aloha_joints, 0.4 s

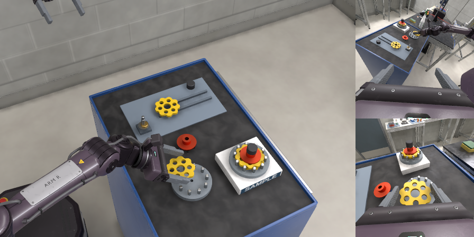R joints 76 79 -87 112 -30 -37 -70, 607 -373 78, 81 -13 -57, -16 -99 0, 83. L joints 23 85 4 129 -56 38 -81, 410 161 269, 24 -81 -54, -87 -43 26, 110. Torso joints 773. Base. Camera 375 -960 1055, 22 60 -77, 94 -34 1
[0.408, 1.487, 0.072, 2.255, -0.969, 0.656, -1.407, 1.00, 1.322, 1.386, -1.523, 1.951, -0.518, -0.642, -1.214, 0.75, 0.773, 0.000, 0.000, 0.000]

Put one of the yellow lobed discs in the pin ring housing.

[0.408, 1.487, 0.073, 2.255, -0.969, 0.656, -1.408, 1.00, 1.310, 1.414, -1.523, 1.964, -0.515, -0.664, -1.193, 0.66, 0.773, 0.000, 0.000, 0.000]
